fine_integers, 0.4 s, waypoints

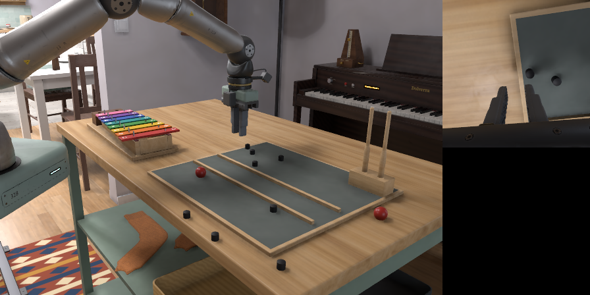R 540 404 860, -1 0 -100, 76 -66 -1, 24. Base. Camera 776 -671 1186, -24 91 -32, 97 26 0
54040,40390,86042,-28538,-13016,58,2411,0,0,0

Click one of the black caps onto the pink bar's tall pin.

56814,39833,85718,-28552,-13015,-37,2411,3,-1,-1
